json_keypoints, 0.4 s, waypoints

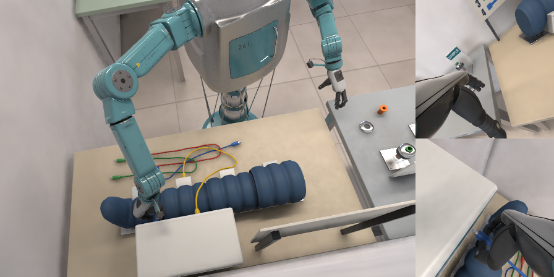R 456 -585 998, 30 25 -92, -29 -89 -34, 4, tips 18 33 106, 18 60 108, 6 45 63. L 341 271 932, 0 0 -100, -100 0 0, 96, tips 15 12 123, 21 -106 124, 4 -106 125. Base. Camera 713 -454 1928, -42 15 -90, 48 88 -7
{"right": {"points": [420.2, -615.9, 1107.8, 459.9, -574.4, 1001.7, 452.8, -596.1, 993.4], "thumb": [18.4, 32.9, 105.9], "index": [18.1, 59.6, 108.0], "middle": [6.5, 44.8, 62.9]}, "left": {"points": [340.6, 270.7, 1052.3, 282.5, 270.7, 932.3, 398.5, 270.7, 932.3], "thumb": [15.2, 12.0, 123.1], "index": [21.2, -105.6, 124.3], "middle": [4.1, -106.2, 125.3]}, "base": [0.0, 0.0, 0.000]}

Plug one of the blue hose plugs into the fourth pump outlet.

{"right": {"points": [424.6, -616.0, 1107.8, 463.8, -576.5, 1001.0, 457.9, -594.3, 994.1], "thumb": [18.9, 40.6, 102.1], "index": [20.0, 49.7, 103.0], "middle": [6.5, 44.8, 62.8]}, "left": {"points": [340.5, 270.7, 1051.8, 282.5, 270.6, 931.8, 398.5, 270.6, 931.8]}, "base": [0.0, 0.3, 0.000]}
